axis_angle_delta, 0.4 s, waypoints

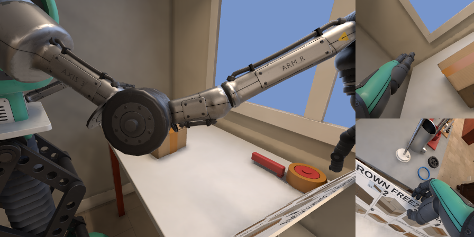R 403 -650 254, 7 30 -95, -20 -93 -31, 34, tips 15 23 124, 21 72 125, 5 73 125, -13 74 122, -28 76 109. L 398 234 201, 45 1 -89, -89 -5 -45, 30, tips 55 -104 74, 27 -143 96, 5 -154 102, -18 -145 97, -40 -123 85. Base. Camera 40 -648 435, 61 72 -34, 76 -64 1

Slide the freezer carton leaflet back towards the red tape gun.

right position: -0.1 0.0 0.2; gripper: 3.5; thumb: 0.0 0.0 0.0; index: 0.0 -0.2 0.0; middle: 0.0 -0.1 0.0; ring: 0.0 -0.3 0.0; little: 0.0 -0.2 0.0
left position: 0.0 0.0 0.0; gripper: 3.0; thumb: 0.0 0.0 0.0; index: 0.0 -0.1 0.0; ring: 0.0 0.0 0.0; little: 0.0 -0.1 -0.1
base: 0.0 0.0 0.0
